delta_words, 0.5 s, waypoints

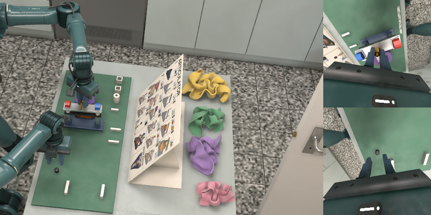R -219 1470 1022, 0 100 0, 100 0 -5, 32. L -146 1400 1237, 0 100 0, -81 0 58, 15. Base. Camera 1543, 8 75 66, 99 -10 0

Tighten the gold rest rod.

R right 0 L right 0 cw 3 close 15 B500500500
